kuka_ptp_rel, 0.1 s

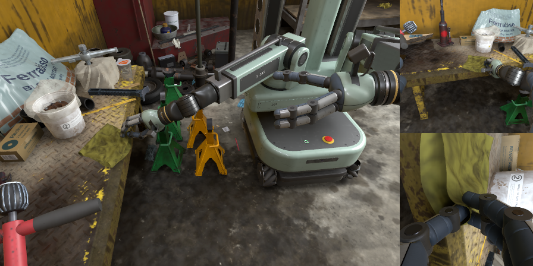R joints 58 85 37 -57 -37 66, 287 -778 471, -2 -91 -41, -1 -41 91, 0, tips 0 -5 146, 12 4 147, -12 5 147. L joints -29 106 244 76 -81 19, 540 -370 759, -27 -95 -18, -96 28 0, 126, tips 0 75 145, 12 -74 147, -12 -74 147. Torso joints 106. Camera 916 -546 1024, -73 3 -68, 8 100 -4

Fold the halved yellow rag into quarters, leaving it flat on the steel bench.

R: PTP_REL {A1 -1.33, A2 0.27, A3 5.0, A4 -1.24, A5 -3.26, A6 2.22}
